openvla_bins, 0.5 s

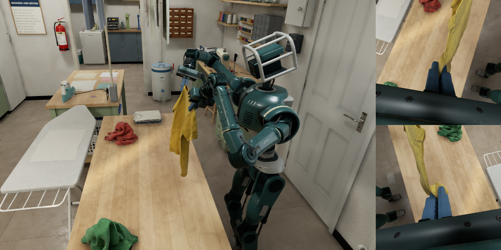R -27 -185 1354, -25 95 -18, -94 -28 -18, 2. L 18 -74 1143, -45 46 76, 89 15 43, 2. Base. Camera 1790, 2 -89 -46

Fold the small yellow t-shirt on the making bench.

182 133 148 134 148 109 0 180 137 144 131 134 100 3 128 128 128
